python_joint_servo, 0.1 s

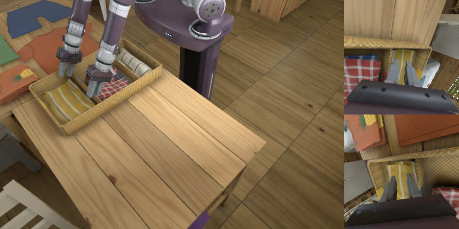R joints 3 12 92 42 -58 4 -36, 535 -228 89, 52 -9 -85, -86 -2 -52, 28. L joints -32 30 58 69 -113 20 51, 517 -15 102, 59 0 -81, 81 0 59, 20. Torso joints 781. Base. Camera 736 705 831, -42 -44 -79, -72 69 -1
right.servo_j([0.053, 0.214, 1.604, 0.735, -1.005, 0.072, -0.634])
right.gripper.move(0.028)
left.servo_j([-0.559, 0.516, 1.005, 1.200, -1.968, 0.345, 0.888])
left.gripper.move(0.020)
torso.move(0.781)
base.move(0.000, 0.000, 0.000)

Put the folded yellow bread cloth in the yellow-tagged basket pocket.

right.servo_j([0.050, 0.124, 1.604, 0.827, -0.997, 0.074, -0.639])
left.servo_j([-0.569, 0.464, 1.002, 1.253, -1.947, 0.348, 0.875])
left.gripper.move(0.025)
